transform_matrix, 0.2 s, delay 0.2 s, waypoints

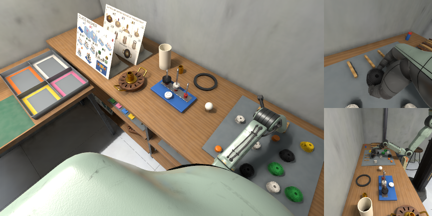R 727 -85 72, 35 25 -90, 58 -81 0, 31, tips 19 21 149, 20 90 150, 8 51 83, -13 48 74. Base. Camera 84 47 767, 42 38 -82, 67 -74 0
matrix: 0.736 0.581 0.348 0.727 0.526 -0.814 0.247 -0.085 0.427 0.001 -0.904 0.072; gripper: 0.031; thumb: 0.019 0.021 0.149; index: 0.020 0.090 0.150; middle: 0.008 0.051 0.083; ring: -0.013 0.048 0.074
base: 0.000 0.000 0.000

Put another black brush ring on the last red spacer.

matrix: 0.740 0.578 0.344 0.707 0.525 -0.816 0.240 0.002 0.420 0.003 -0.908 0.113; gripper: 0.017; thumb: 0.021 0.037 0.146; index: 0.022 0.075 0.147; middle: 0.008 0.052 0.078; ring: -0.013 0.050 0.069
